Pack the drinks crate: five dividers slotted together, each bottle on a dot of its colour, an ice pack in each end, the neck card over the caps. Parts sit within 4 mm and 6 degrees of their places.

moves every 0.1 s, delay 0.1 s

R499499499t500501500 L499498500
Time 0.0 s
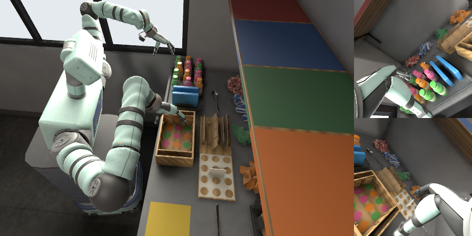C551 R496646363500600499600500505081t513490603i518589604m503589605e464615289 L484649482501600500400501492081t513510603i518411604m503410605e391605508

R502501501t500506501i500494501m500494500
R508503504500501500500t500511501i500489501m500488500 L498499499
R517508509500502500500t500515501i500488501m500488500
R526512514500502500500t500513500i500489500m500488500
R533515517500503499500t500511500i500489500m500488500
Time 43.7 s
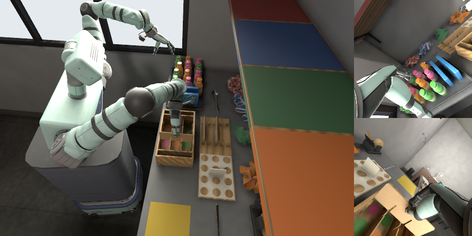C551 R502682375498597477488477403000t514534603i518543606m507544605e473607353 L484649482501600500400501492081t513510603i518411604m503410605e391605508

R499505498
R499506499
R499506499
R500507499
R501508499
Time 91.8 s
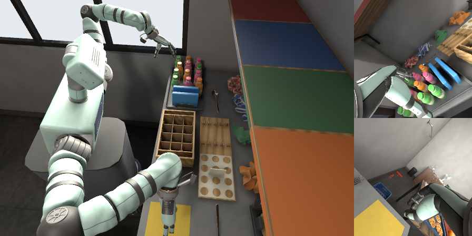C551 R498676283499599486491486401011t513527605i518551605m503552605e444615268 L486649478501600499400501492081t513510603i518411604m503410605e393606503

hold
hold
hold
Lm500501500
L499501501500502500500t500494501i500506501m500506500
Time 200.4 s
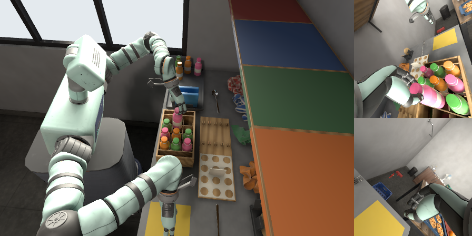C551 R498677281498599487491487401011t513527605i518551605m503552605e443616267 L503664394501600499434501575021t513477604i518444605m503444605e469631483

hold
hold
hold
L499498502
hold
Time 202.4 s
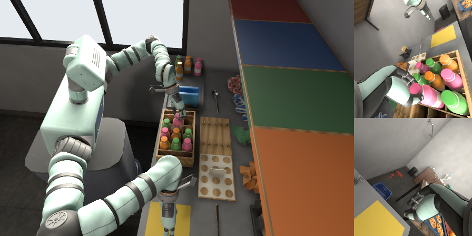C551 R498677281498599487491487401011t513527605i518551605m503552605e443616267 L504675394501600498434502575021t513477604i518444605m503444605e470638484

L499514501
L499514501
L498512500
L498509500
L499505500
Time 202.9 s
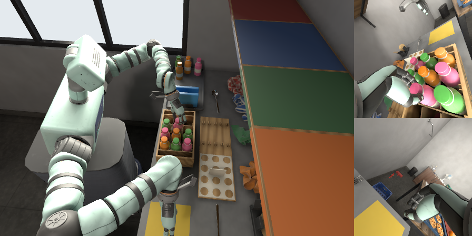C551 R498677281498599487491487401011t513527605i518551605m503552605e443616267 L504682394501600498434502575021t513477604i518444605m503444605e470642485

L499501500
Lt501482495i498514496
L499499501
hold
hold
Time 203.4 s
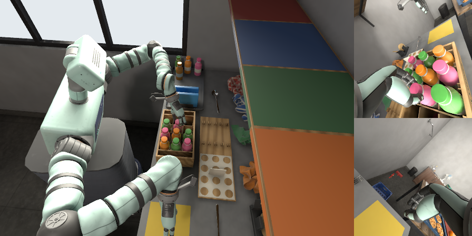C551 R498677281498599487491487401011t513527605i518551605m503552605e443616267 L504684394501600498434502575021t513478604i517444605m503444605e471643485

Lt501486496i500510497m501504498
Lt500495499i500503499m500501499
Lt500501500i500499500m500499500
Lt500501500i500499500m500499500
Lt500502500i500498500m500498500
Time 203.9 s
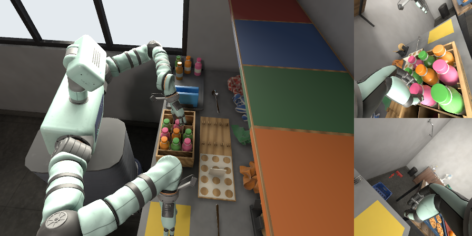C551 R498677281498599487491487401011t513527605i518551605m503552605e443616267 L504684394501600498434502575024t513479605i517442605m503443605e471643485

Lt500502500i500498500m500497500
Lt500506500i500494500m500494500
Lt500508500i500492500m500491500
Lm500493501
Lt500504500
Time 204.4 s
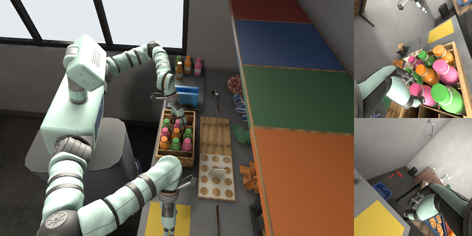C551 R498677281498599487491487401011t513527605i518551605m503552605e443616267 L504684394501600498434502575035t513484605i517437606m503437605e471643485

Lm500499500
hold
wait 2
L499494501
L499488501
L499480501
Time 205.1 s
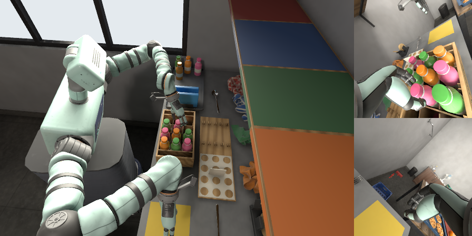C551 R498677281498599487491487401011t513527605i518551605m503552605e443616267 L504683394501600498434502575043t513488605i517433606m503434605e470643485

L499475503
L499477513500498500500
L499482526500496500500
L499489540499495500500
L500495550500494500500
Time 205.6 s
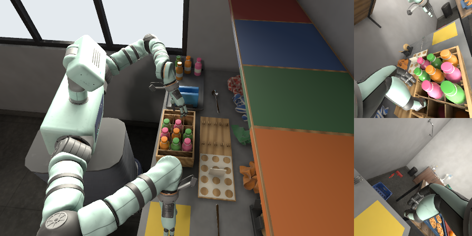C551 R498677281498599487491487401011t513527605i518551605m503552605e443616267 L504672402502600498431503573043t513488605i517433606m503433605e466636489

L501498554500493501500
L501498553500493501500
L500498552501493500500
L500498553501493500500
L499498554501493501500
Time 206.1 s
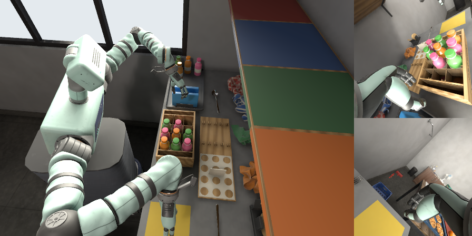C551 R498677281498599487491487401011t513527605i518551605m503552605e443616267 L505672434502600498422503562043t513488605i517433606m503433605e442636509

L499498554501493501500
L501498554501493500500
L502498553501493500500
L502498552501492500500
L501499551501493500500
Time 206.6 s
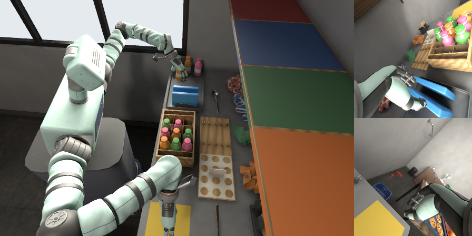C551 R498677281498599487491487401011t513527605i518551605m503552605e443616267 L505671462502600499414502552043t513488605i517433606m503433605e426633515

L500499552500493500500
L500499553500493500500
L500500553501493501500
L500500552501493501500
L500499551501493500500
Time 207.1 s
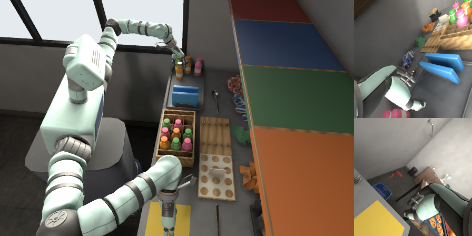C551 R498677282499599487491487401011t513527605i518551605m503552605e444616267 L505672491501600499408501540043t513488605i517433606m503433605e413630517

L500499549501493500500
L501504539501494500500
L501511527501496500500
L501518514
L501520503
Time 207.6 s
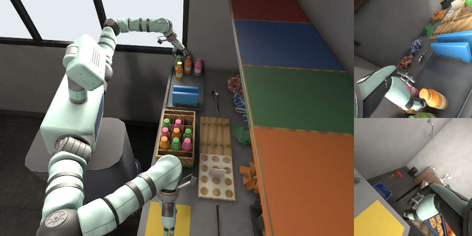C551 R498677282498599487491486401011t513527605i518551605m503552605e444616267 L506677513501600499405501531043t513488605i517433606m503433605e412630517

L500519499
L499515498
L499510499
L499505500
hold
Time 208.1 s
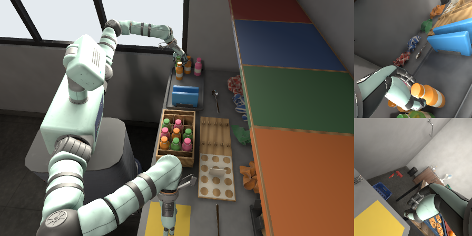C551 R498677282498599487491486401011t513527605i518551605m503552605e444616267 L506685513501600499405501531043t513488605i517433606m503433605e412632517

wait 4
L499498498
hold
hold
hold
Lt500494500i500505500m500505500
hold
